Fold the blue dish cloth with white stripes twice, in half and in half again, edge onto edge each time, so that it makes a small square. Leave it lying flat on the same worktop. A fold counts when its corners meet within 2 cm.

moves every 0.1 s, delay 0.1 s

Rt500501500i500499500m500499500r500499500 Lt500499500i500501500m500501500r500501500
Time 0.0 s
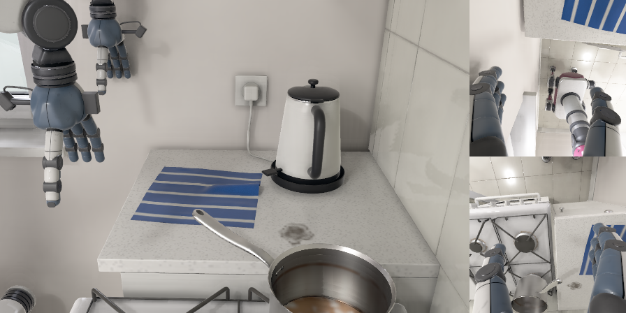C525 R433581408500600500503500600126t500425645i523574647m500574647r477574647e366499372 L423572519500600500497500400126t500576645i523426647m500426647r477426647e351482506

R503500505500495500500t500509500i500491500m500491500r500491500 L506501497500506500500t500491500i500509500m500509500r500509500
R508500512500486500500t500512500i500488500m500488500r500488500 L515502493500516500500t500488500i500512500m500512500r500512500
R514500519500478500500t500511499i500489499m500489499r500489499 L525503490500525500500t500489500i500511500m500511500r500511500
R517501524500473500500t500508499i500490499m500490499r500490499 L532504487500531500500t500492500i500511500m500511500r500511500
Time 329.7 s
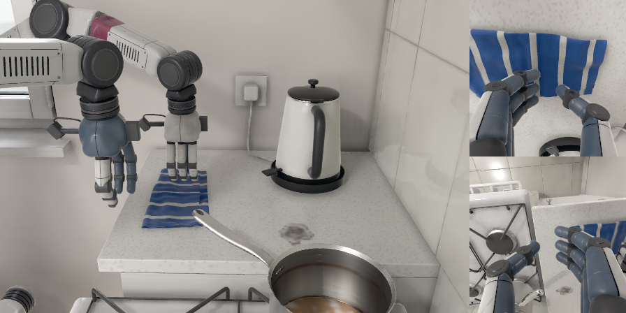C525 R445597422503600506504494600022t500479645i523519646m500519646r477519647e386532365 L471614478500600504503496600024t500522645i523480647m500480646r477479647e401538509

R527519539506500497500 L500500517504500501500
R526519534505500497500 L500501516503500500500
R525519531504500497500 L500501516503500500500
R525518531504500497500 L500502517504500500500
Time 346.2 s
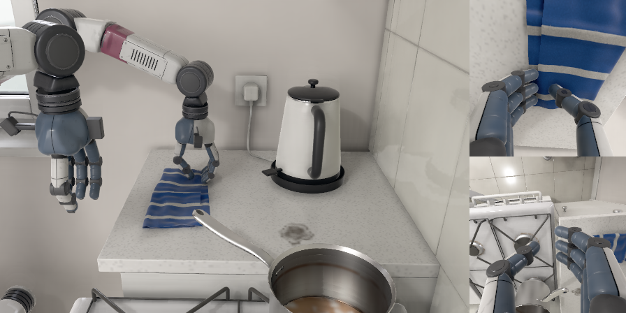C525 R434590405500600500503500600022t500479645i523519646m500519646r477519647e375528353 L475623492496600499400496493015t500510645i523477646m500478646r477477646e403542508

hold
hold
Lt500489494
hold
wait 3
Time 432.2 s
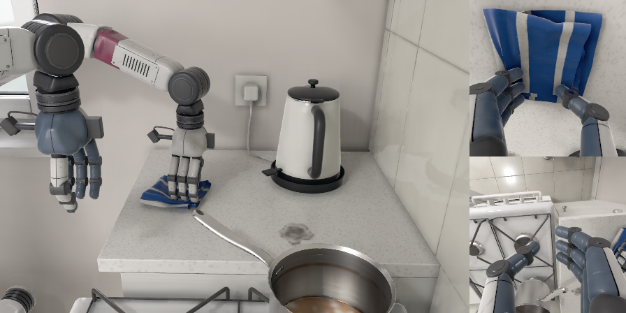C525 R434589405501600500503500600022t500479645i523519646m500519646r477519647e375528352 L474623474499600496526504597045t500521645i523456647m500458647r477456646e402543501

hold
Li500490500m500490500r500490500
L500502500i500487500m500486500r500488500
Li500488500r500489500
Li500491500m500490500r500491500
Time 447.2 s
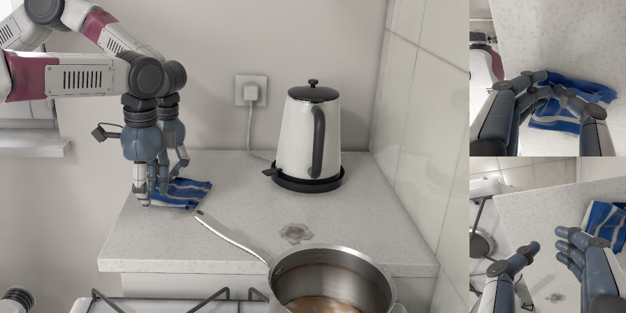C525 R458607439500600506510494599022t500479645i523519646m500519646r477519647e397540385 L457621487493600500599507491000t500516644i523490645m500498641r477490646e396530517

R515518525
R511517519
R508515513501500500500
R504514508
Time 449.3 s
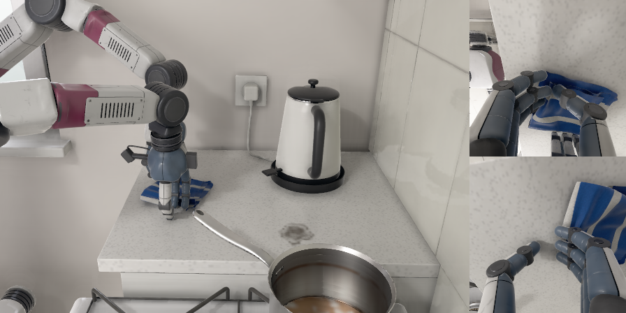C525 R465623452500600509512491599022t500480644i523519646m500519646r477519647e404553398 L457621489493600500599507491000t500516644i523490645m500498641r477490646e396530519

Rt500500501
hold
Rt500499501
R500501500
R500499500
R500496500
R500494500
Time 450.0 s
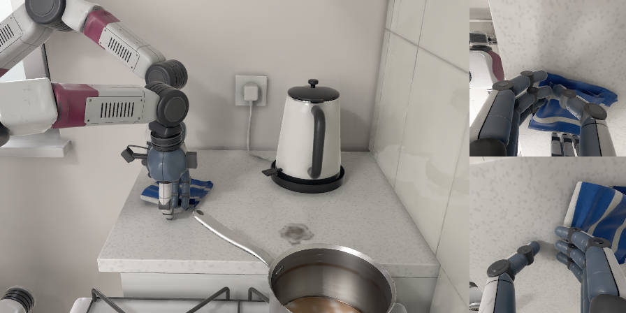C525 R465623452500600509512491599022t500480645i523519646m500519646r477519647e404553398 L457622489493600500599507491000t500516644i523490645m500498641r477490646e396530519

R500493501500501500500
R499495503497505500500
R499498504493509500500
R498499505492510500500
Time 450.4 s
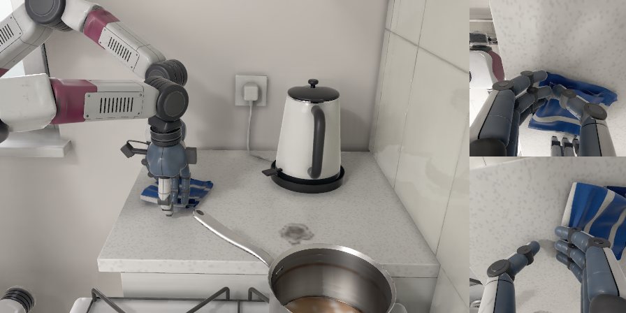C525 R465620453500600507515493599022t500479645i523519646m500519646r477519647e403552400 L457621489493600500599507491000t500516644i523490645m500498641r477490646e396530519

R498500505492510500500
R499501503495507500500 L500500500
R500504502
R500505500
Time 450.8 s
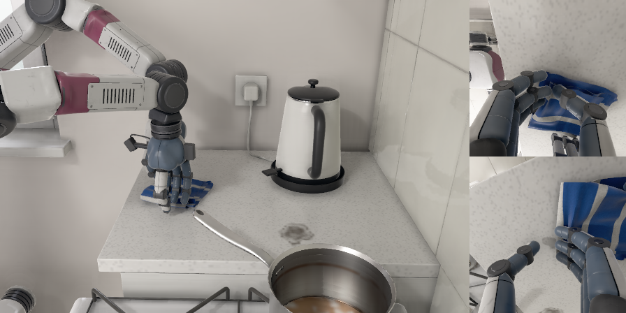C525 R465620454500600497527502596022t500479645i523519646m500519646r477519647e403552407 L457621489493600500599507491000t500516644i523490645m500498641r477490646e396530519

R500506500
R500505500
R500504500
R500502500
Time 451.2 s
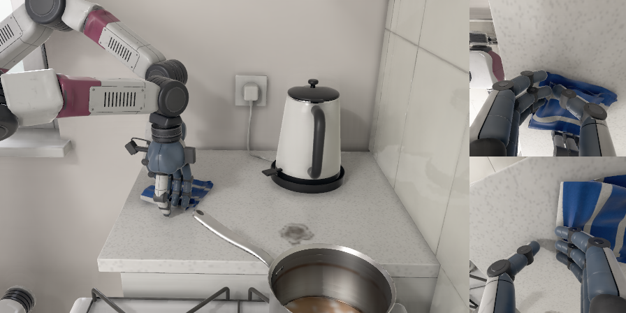C525 R465622454500600497528503596022t500479645i523519646m500519646r477519647e403553407 L457621489493600500599507491000t500516644i523490645m500498641r477490646e396530519

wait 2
R500501500
Rr500499500 L500500501
R500501500 L500500502
Rt500500499 L500500503
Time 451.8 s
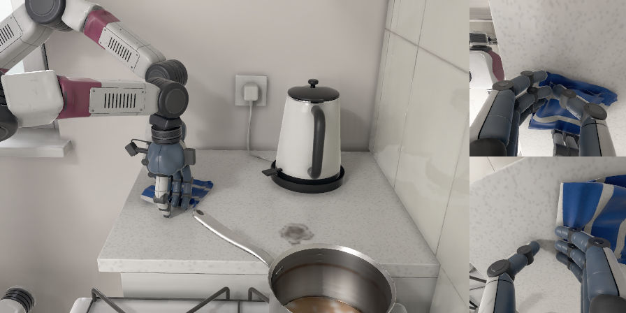C525 R465623454500600497528503596022t500479645i523519646m500519646r477519647e403553407 L457621489493600500599507491000t500516644i523490645m500498641r477490646e396530519

L500500503
L500500503e500501507
L500500503e501502508
Rr500501500 Le501502507
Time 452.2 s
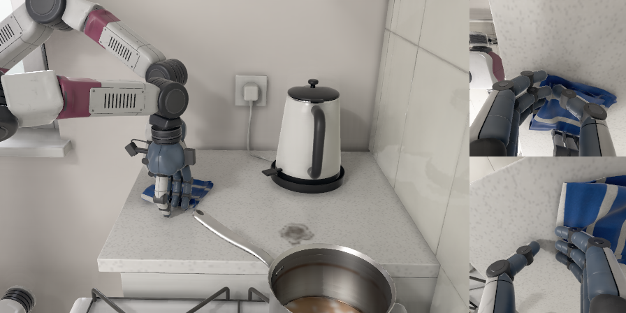C525 R465623454500600497528503596022t500479645i523519646m500519646r477519647e403553407 L457621491493600500599507491000t500516644i523490645m500498641r477490646e396530520

L501500501
hold
hold
hold
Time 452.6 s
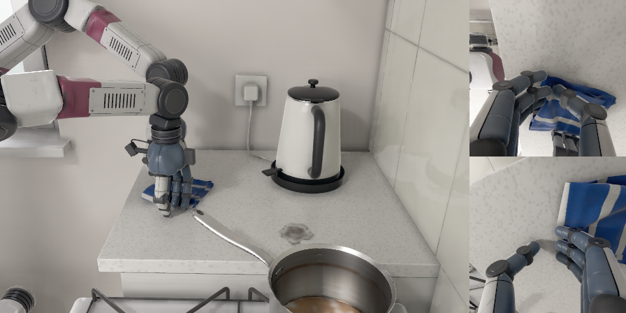C525 R465623454500600497528503596022t500479645i523519646m500519646r477519646e403553407 L457621491493600500599507491000t500516644i523490645m500499641r477490646e396531522

Ri500500501
Le497496492
Le495493484
Rr500501501 Le496493478
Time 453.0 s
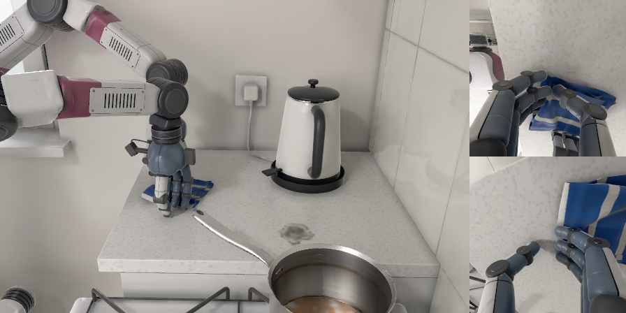C525 R465623454500600497528503596022t500479645i523518647m500519646r477519646e403553407 L457621491493600500599507491000t500516644i523490645m500499641r477490646e396530521

Le496494479
hold
L499502500
hold
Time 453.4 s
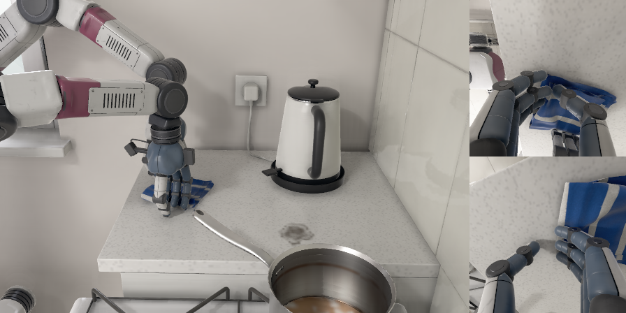C525 R465623454500600497528503596022t500479645i523519647m500519646r477519647e403553407 L457621491493600500599507491000t500516644i523490645m500499641r477490646e394528514

hold
Ri500501500 Lt500506501i500496501m500496504r500496501
Li500490501m500487505r500490501
Lt500506501i500490501m500488504
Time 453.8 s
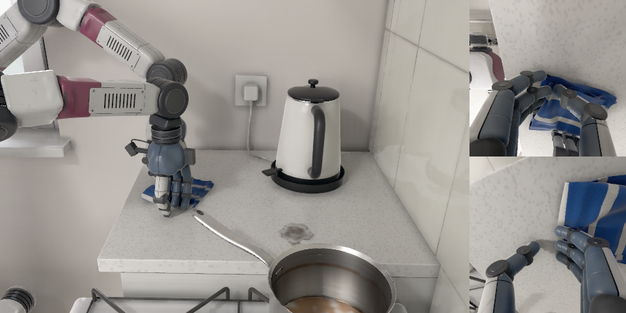C525 R465623454500600497528503596022t500479645i523519647m500519646r477519647e403553407 L457621491493600500599507491001t500517644i523489646m500498642r477489646e394528514

Li500490501m500490502r500490501
Li500493500m500490501r500493500
Li500496500m500489501
hold
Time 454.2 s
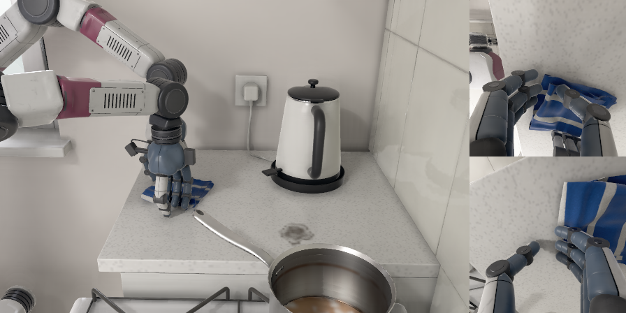C525 R465623454500600497528503596022t500479645i523519647m500519646r477519647e403553407 L457621491493600500599507491022t500522645i523477647m500483646r477477647e394528514

Ri500501500 Lm500495500
Rr500501500
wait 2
R500499500 L500498500
R500497499 L500495500
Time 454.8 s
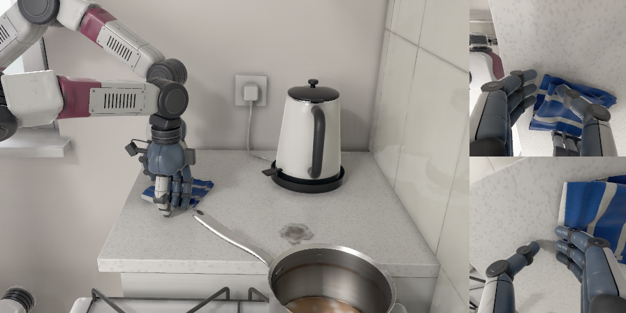C525 R465623454500600497528503596022t500479645i523519646m500519646r477519646e403553407 L457621491493600500599507491029t500523645i523476647m500476646r477475647e394528514

R500493499 L500493500e498498506
R500490499 L500491500e498498509
R500490500r500499500 L500490500e498498508
R500488498 L500489500e498498508
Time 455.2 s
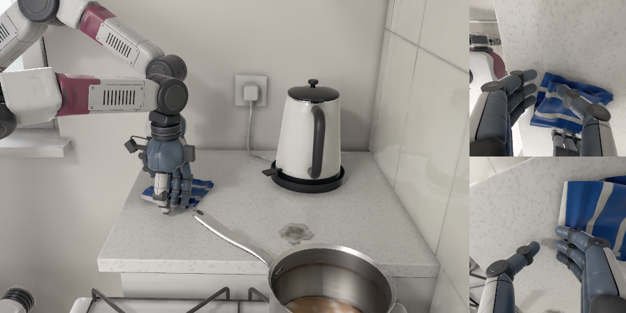C525 R465620454500600497528503596022t500479645i523519647m500519646r477520647e403552407 L457619491493600500599507491029t500523645i523476647m500476646r477475647e394527516

R497486493501498500500 L502489497500499499500e499499507
R494482487502496500500 L505487496500497498500e499499506
R489479480503495501500 L506486493500496497500e500500505
R487478475503494501500 L508486491500495496500e498498500
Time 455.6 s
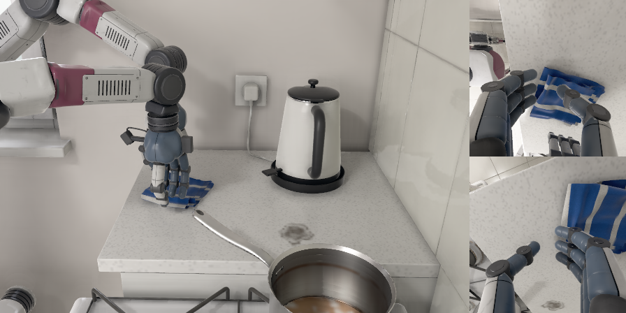C525 R463614451501600498525501597022t500479645i523519647m500519646r477519647e401547403 L458613490494600500600506493029t500523645i523476647m500476646r477475647e393526519

R489482478503494501500 L507489492500495496500e498497496
R491487484503496500500 L505492493500496497500
R495493492 L503496497500498498500
R499497497500499501500
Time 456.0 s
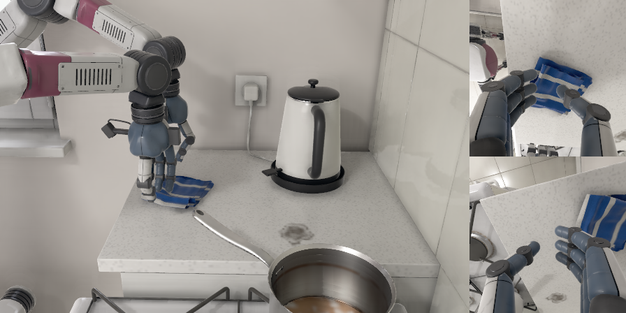C525 R458607443500600503518497598022t500479645i523519647m500519646r477519647e398540390 L461608487500600500600500500029t500523645i523476647m500476646r477475647e392525518

hold
hold
R497497495t500495500i500505500m500505500r500505500 L499498499500496500500t500506500i500497500m500497500r500497500
R494493488499499500500t500487500i500513500m500514500r500514500 L497495497500492500500t500515500i500489500m500489500r500489500
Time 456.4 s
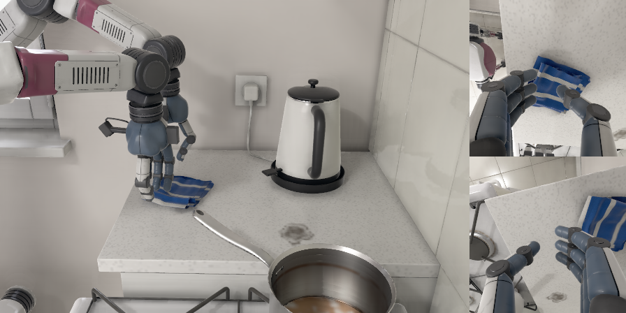C525 R458606442500600503517497599022t500479645i523519647m500519646r477519647e398540389 L461608487500600500600500500029t500523645i523476647m500476646r477475647e392525518

R492489483499498499500t500479500i500520500m500521500r500521500 L495492495500489500500t500522500i500481500m500481500r500481500
R490487480499497500500t500474500i500525500m500526500r500525500 L494492495500487500500t500526500i500475500m500475500r500476500
R488486478499498500500t500472500i500527500m500527500r500527500 L493491496500486500500t500525500i500473500m500474500r500474500
R488487477499498500500t500474500i500523500m500522500r500523500 L493490495500485501500t500521500i500479500m500479500r500479500
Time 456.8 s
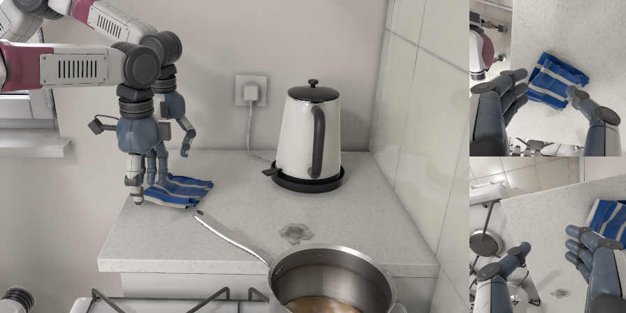C525 R455602435500600502514498599060t500461645i523538647m500538647r477538647e395536383 L460605485500600500599500515066t500542645i523458647m500458647r477458647e390523516

R487488477499497500500i500516500m500516500r500516500 L492490495500484501500t500515499i500488499
R487489478499497501500t500489499i500508499r500508499 L492490496500484500500t500509499i500495499
R487490478499498501500 L490489497500485500500
R486491478499498500500t500498500 L489488497500484500500t500503500
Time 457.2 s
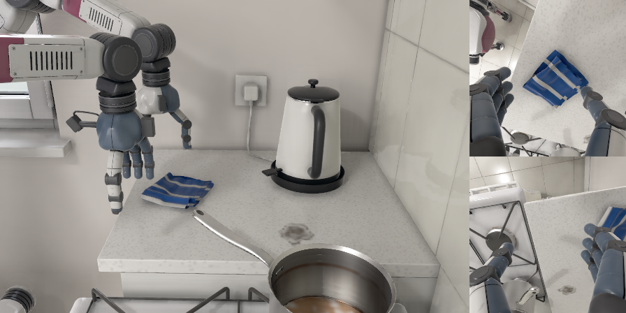C525 R450597427501600501511499599105t500438645i523561647m500561647r477561647e389532373 L457602484500600500594500535105t500561645i523438647m500438647r477438647e386519513

R484492477500498500500r500501500 L487488497500483500500
R483493476500498501500 L485487497500482500500
R483493476500498501500 L485486498500482500500
R483493478500497500500 L485487498500483501500
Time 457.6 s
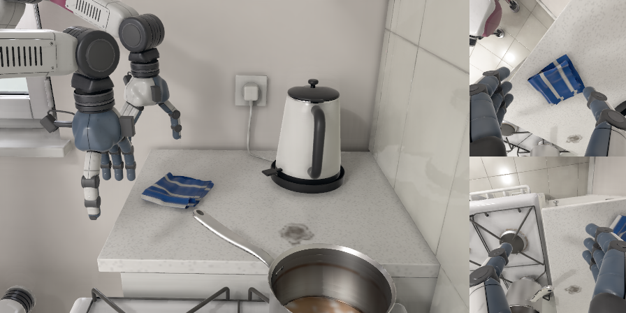C525 R443593416500600501508499600110t500435645i523563646m500563647r477563647e383529363 L451596482501600500581500559109t500565645i523437647m500438647r477437647e380514511

R485494480 L486488498500485501500
R487495483499498501500 L488490498500487500500
R491497488 L491493499500490500500
R494498492 L494495500500494500500e496497505
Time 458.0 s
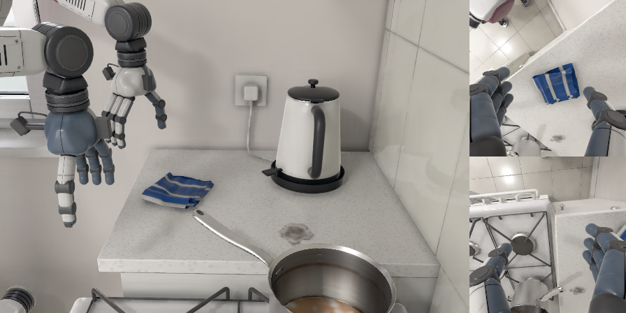C525 R436590407500600500504500600110t500435645i523563646m500563647r477563647e376528355 L445591481500600500565500576110t500565645i523437647m500438647r477437647e374509509

R497499496500500500500 L497497500500497501500
hold
hold
hold
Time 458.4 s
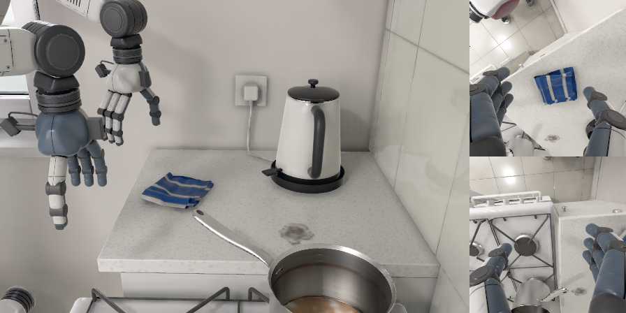C525 R434590405500600500504500600110t500435645i523563646m500563647r477563647e375528352 L443589481500600500560500580110t500565645i523437647m500438647r477437647e372508510

hold
hold
hold
hold
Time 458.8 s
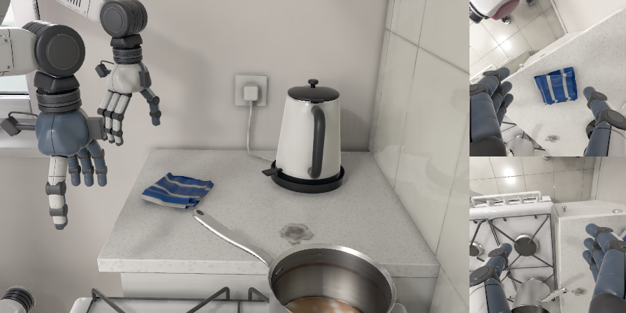C525 R434590405500600500504500600110t500435645i523563646m500563647r477563647e375528353 L443589481500600500560500580110t500565645i523437647m500438647r477437647e373508510

hold
hold
hold
hold
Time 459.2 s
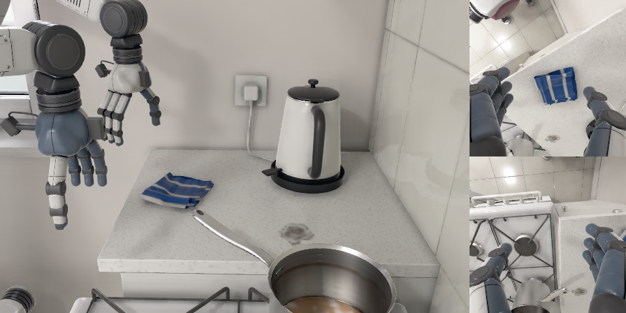C525 R434590405500600500504500600110t500435645i523563646m500563647r477563647e375528353 L443589481500600500560500580110t500565645i523437647m500438647r477437647e373508510

done
